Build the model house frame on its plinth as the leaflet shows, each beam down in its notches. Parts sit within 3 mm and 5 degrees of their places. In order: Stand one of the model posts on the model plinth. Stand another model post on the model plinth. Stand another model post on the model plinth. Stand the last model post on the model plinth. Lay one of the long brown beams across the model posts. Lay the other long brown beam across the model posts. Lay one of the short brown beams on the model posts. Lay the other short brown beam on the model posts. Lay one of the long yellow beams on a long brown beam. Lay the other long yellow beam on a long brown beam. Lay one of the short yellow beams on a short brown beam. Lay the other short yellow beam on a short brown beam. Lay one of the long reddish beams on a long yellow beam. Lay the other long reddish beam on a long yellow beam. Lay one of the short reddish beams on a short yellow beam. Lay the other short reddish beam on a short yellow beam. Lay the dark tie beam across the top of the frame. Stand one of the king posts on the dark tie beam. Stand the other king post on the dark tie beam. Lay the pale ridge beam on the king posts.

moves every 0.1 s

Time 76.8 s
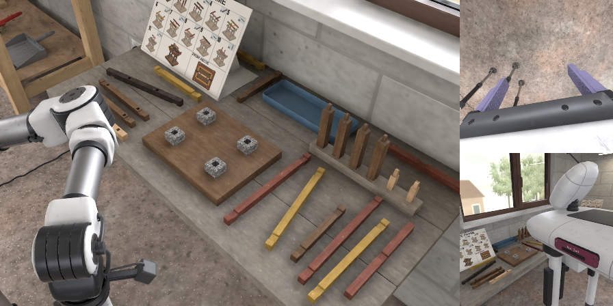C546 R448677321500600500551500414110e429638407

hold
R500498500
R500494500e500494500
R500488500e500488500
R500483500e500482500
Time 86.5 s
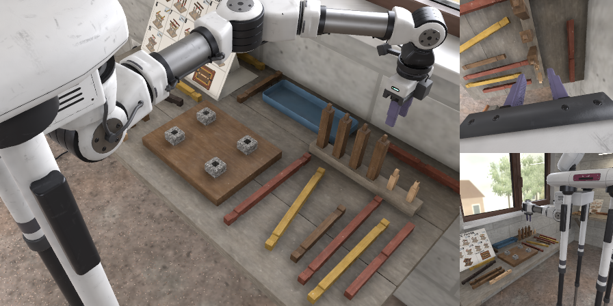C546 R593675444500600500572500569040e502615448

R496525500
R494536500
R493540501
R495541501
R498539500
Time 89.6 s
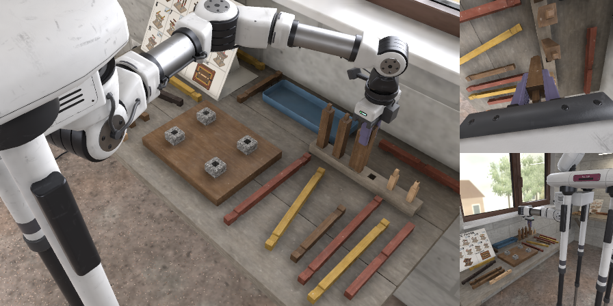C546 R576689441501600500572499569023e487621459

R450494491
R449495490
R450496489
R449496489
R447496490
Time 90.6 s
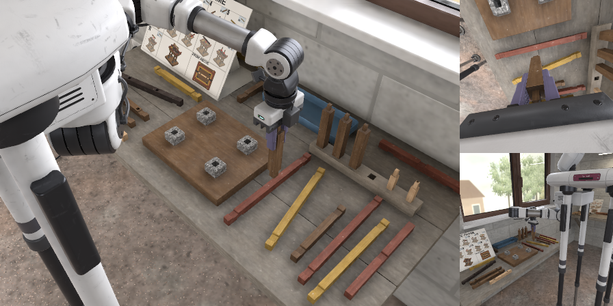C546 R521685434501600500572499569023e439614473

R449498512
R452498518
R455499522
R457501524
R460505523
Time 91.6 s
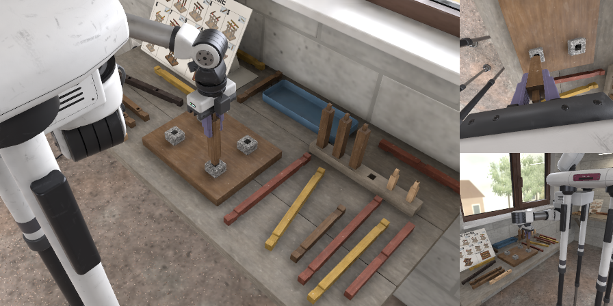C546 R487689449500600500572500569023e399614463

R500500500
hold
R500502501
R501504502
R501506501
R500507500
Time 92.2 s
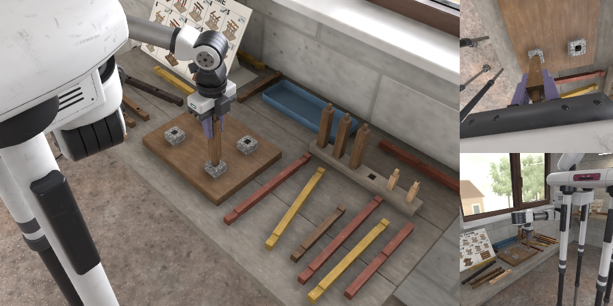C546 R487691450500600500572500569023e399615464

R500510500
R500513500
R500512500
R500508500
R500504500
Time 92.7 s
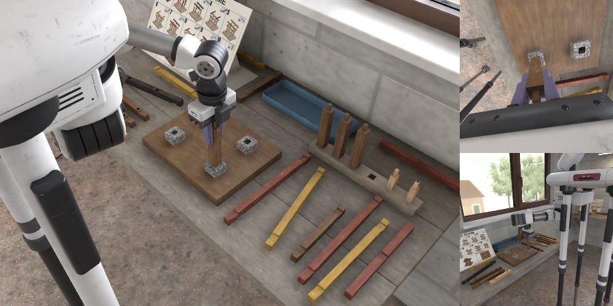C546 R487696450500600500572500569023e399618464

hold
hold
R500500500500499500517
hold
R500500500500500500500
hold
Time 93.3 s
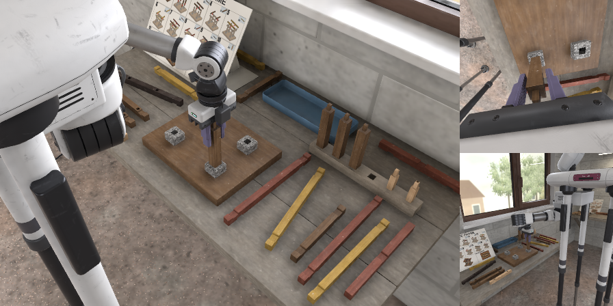C546 R487697450500600500572500570040e399618464

hold
hold
R501493500
R501479500e498492499
R503465500e499485499
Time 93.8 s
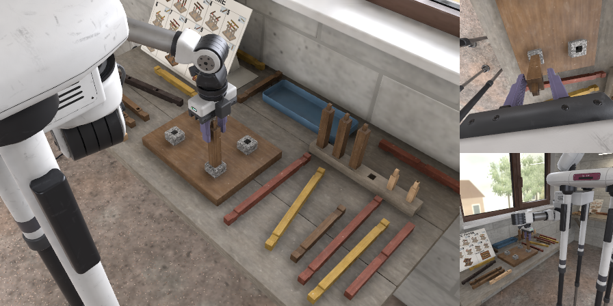C546 R487692450500600500572500570040e399616464

R507457501e503480500
R517460501
R532471502
R544483503
R550492503
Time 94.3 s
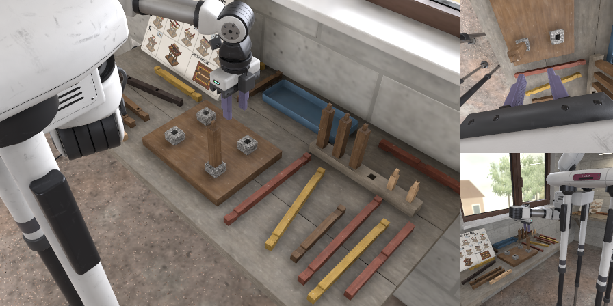C546 R503674451500600500572500570040e411608468

R551498503
R551501502
R552503502
R552504503
R552503504
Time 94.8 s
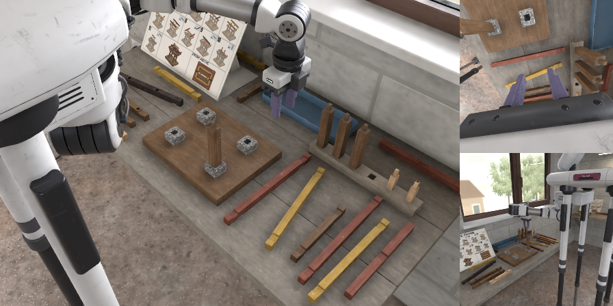C546 R531675452499600500572501570040e440609473

R553502504
R554502503
R553503502
R552504502
R552504503
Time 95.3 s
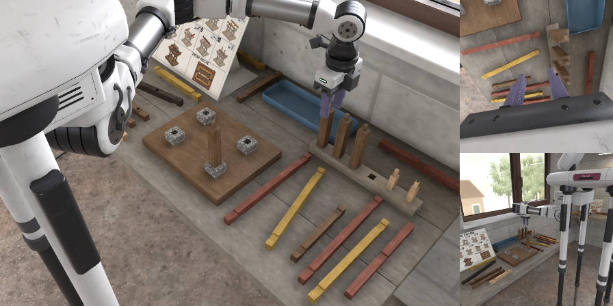C546 R559676453499600500572501570040e468611468

R551505503
R550509502
R541514502
R526519502
R512517502
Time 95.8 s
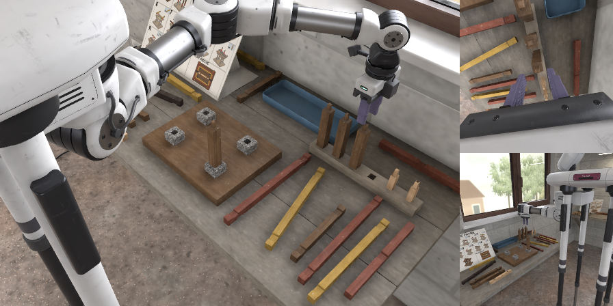C546 R580683454499600500572501570040e490616458

hold
R501502501
hold
hold
R499512500500501500500
R498524499
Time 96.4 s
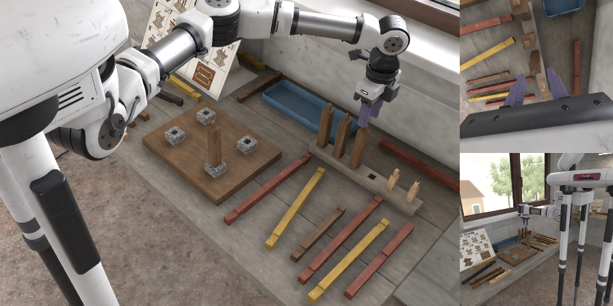C546 R580686454500600500572500569040e490619457

R498534499
R499537500
R499532500
R499522500
R500511500
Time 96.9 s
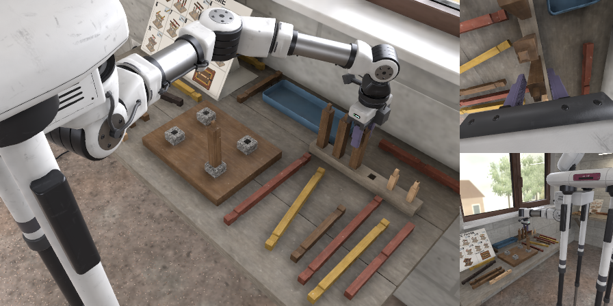C546 R580703454500600500572500569040e491627457

hold
hold
R500500499500500500460
hold
R500500500
hold
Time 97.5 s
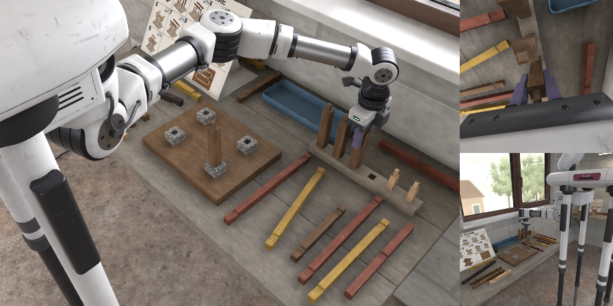C546 R580703454500600500572500569024e491627457

hold
hold
R500499500
R500492500
R501484500
R500480500
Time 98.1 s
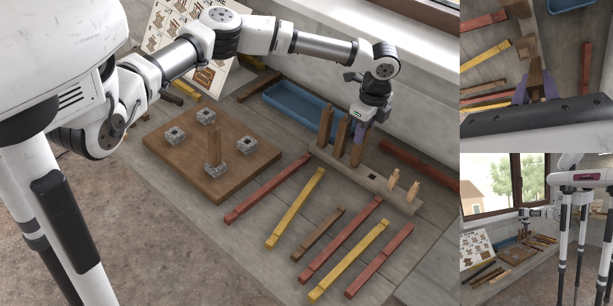C546 R580699454500600500572500569023e491626457

R500481500
R500488501
hold
hold
hold
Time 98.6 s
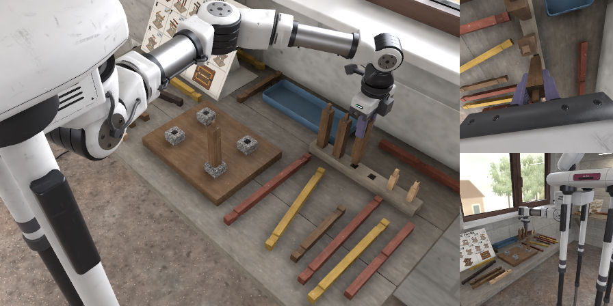C546 R580695454500600500572500569023e490623457

R492491496
R481483491
R467483487
R457488482e462493520
R453492480e462495518
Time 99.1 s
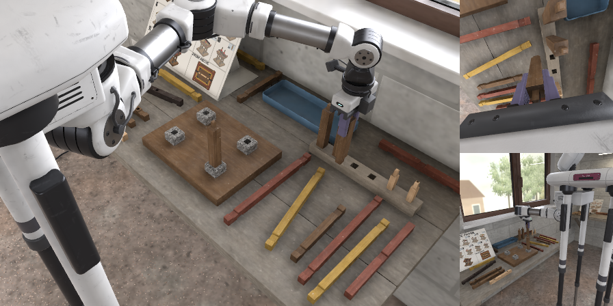C546 R565688447501600500572499569023e478618464

R452495479
R452496480
R451496481
R450497484
R449496488
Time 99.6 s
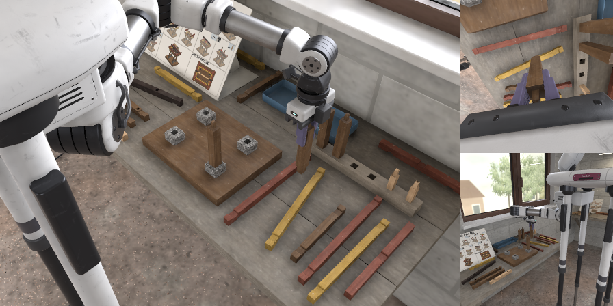C546 R541686438501600501572499569023e457615471

R450496497
R452496508
R457496521
R463496533
R472497542
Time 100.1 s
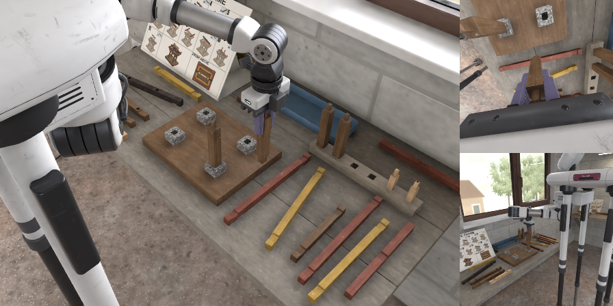C546 R515684448500600500572500569023e431611472

R481499547
R485502548
R486505545
R490511533
R494515519
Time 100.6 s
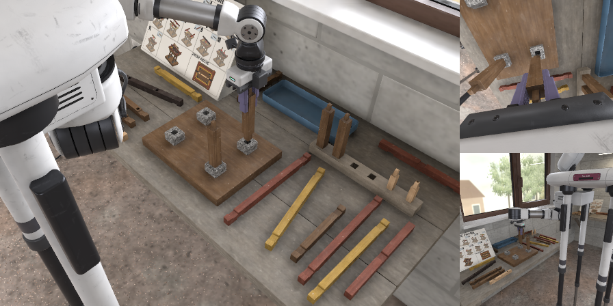C546 R508687469500600500572500569023e419612471

R498511508
R500504502
hold
hold
R501502500e499504500
R502504500e501506501
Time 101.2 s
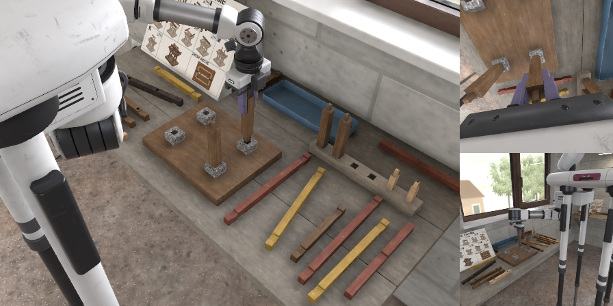C546 R508689471500600500572500569023e419614471

R502505500
R501507500
R500511499
R500512500
R500511500
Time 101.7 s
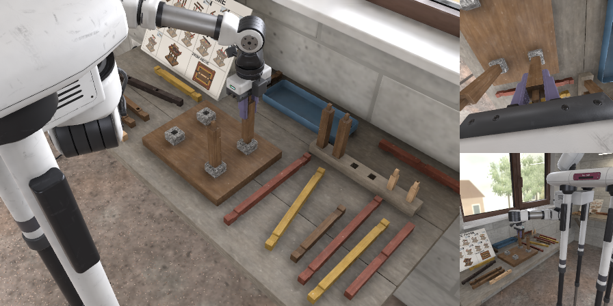C546 R508694471500600500572500569023e420617471

R500509500
hold
hold
hold
R500498500500499500517
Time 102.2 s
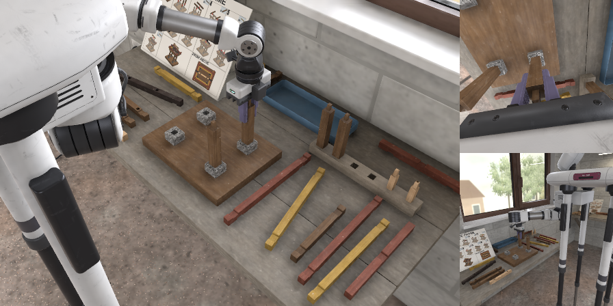C546 R508696471500600500572500569023e420618471

hold
R500499500500500500500
hold
hold
hold
R500491500
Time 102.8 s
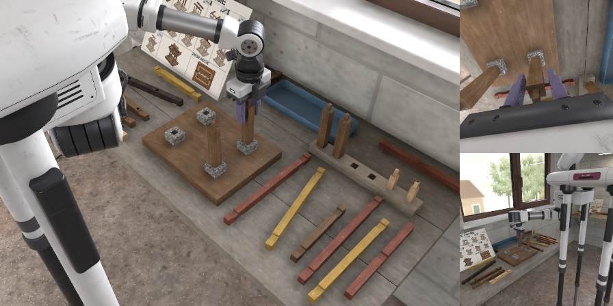C546 R508696471500600500572500569040e420618471

R501476500
R504462500
R510454500
R523459501
R539473502
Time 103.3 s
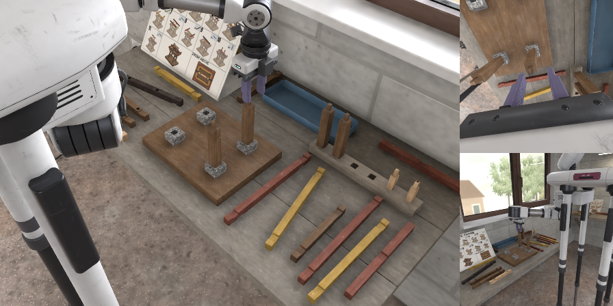C546 R512679471500600500572500570040e424608471

R550488503
R554497504
R554502503
R554505502
R554509503
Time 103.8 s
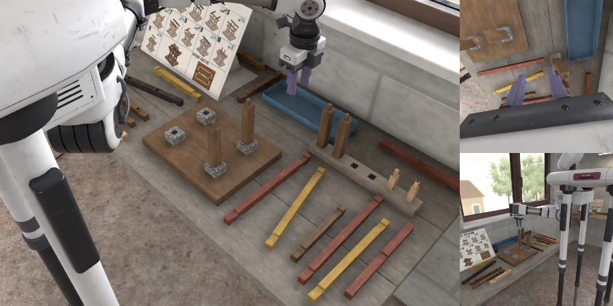C546 R542675472499600500572501570040e452609472

R553513504
R544517504
R528521503
R513519502
hold
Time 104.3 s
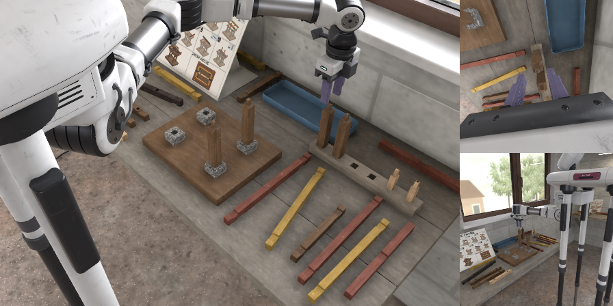C546 R561683473499600500572501570040e471615467

hold
R500500500
hold
R500501500
hold
R500502500
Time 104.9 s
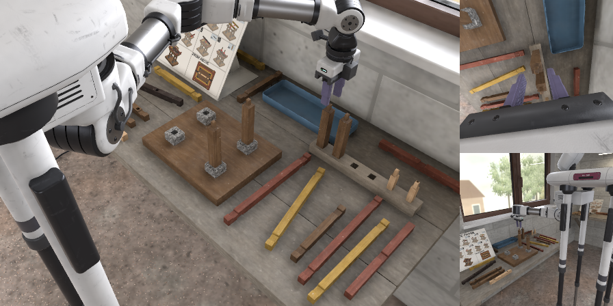C546 R561684473500600500572500569040e471615467

R500503500
hold
hold
hold
R500511501
R500524501
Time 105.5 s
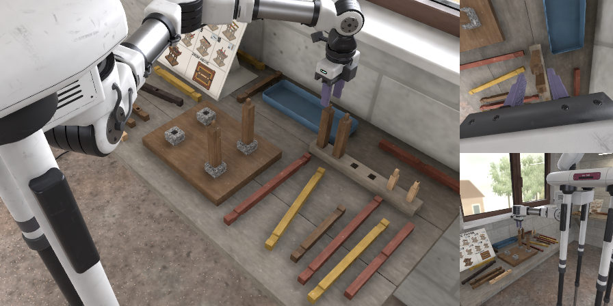C546 R561686474500600500572500569040e471617467

R500534501
R500537501
R500532500
R501522500
R500511500
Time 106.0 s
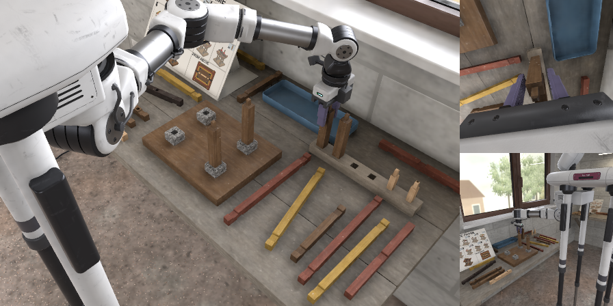C546 R561703474500600500572500569040e473625467

hold
hold
R500499500500500500460
hold
hold
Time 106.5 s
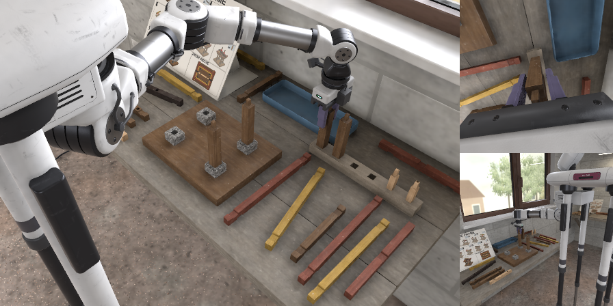C546 R561704474500600500572500569027e473626467

hold
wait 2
R500499500
R500492500
R500484500
R499480500
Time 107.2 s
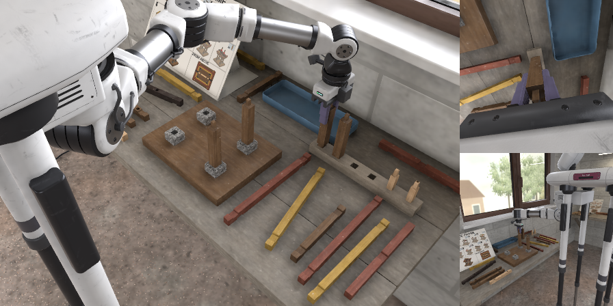C546 R561700474500600500572500569023e473624467

R499481500
R500488500
R500496499
hold
hold
